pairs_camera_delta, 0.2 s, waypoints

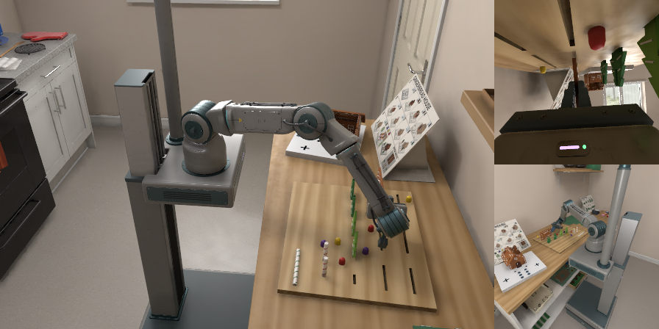R 431 126 1444, 16 -14 98, -99 -8 15, 6. Base. Camera 984, -1 -84 -55

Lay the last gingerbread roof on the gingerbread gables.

position x=-1 y=-8 z=-4 rotation rx=+0.1 ry=+0.0 rz=-0.1 grip=-6 | base forward=+0 left=+0 turn_left=+0.0
